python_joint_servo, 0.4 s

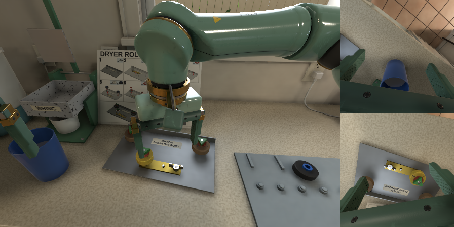R joints 126 31 -95 115 -101 107 -132, 400 -97 1074, 0 0 -100, 0 100 0, 110. L joints 131 47 -94 113 159 -123 110, 417 201 1125, 0 0 -100, 0 100 0, 110. Torso joints 280. Base. Head -18 36. Camera 173 -27 1331, 77 -25 -59, -31 -95 0
right.servo_j([2.194, 0.549, -1.661, 2.013, -1.756, 1.873, -2.299])
right.gripper.move(0.110)
left.servo_j([2.282, 0.827, -1.642, 1.974, 2.777, -2.139, 1.912])
left.gripper.move(0.110)
torso.move(0.280)
base.move(0.000, 0.000, 0.000)
head.move(-0.315, 0.630)

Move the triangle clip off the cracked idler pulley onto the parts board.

right.servo_j([2.177, 0.531, -1.668, 1.983, -1.770, 1.868, -2.216])
right.gripper.move(0.062)
